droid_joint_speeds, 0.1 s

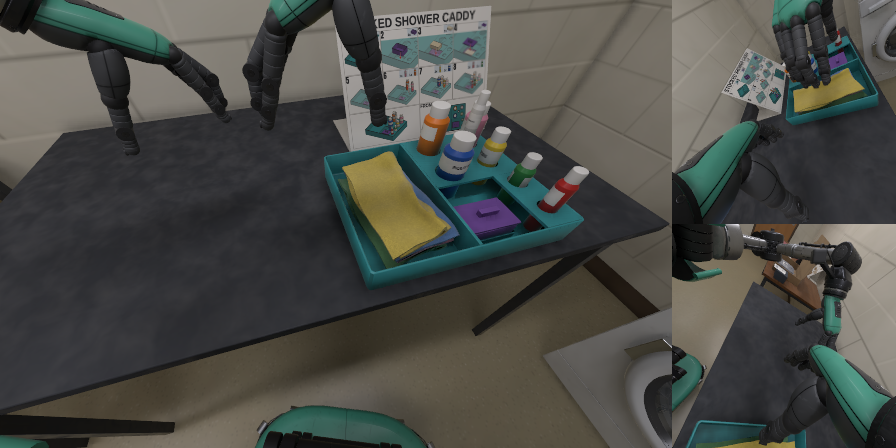R joints 120 29 -77 97 121 -74 -20, 425 51 271, 0 -1 -100, -5 100 -1, 96, tips 15 -12 123, 21 104 125, 4 107 125, -13 106 122, -28 104 102. L joints 111 79 -69 118 106 -77 -1, 457 244 234, 1 -1 -100, -74 68 -1, 96, tips 15 12 123, 21 -106 124, 4 -106 125, -12 -107 122, -28 -104 102. Torso joints 172. Base. Head 6 37. Camera 179 9 390, 64 8 -76, 10 -100 -2

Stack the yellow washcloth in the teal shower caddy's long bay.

[0.19, -0.11, -0.14, -0.08, 0.07, 0.11, 0.14, 0.00, 0.000, 0.000, 0.000, 0.000, 0.000, 0.000, 0.000, 0.000, 0.000, 0.000, 0.000, 0.000, 0.000, 0.000, 0.000, 0.05, 0.32, 0.06, 0.18, 0.00, -0.01, 0.07, 0.00, 0.000, 0.000, 0.000, 0.000, 0.000, 0.000, 0.000, 0.000, 0.000, 0.000, 0.000, 0.000, 0.000, 0.000, 0.000, -0.010, 0.000, 0.000, 0.00, 0.00, 0.00]
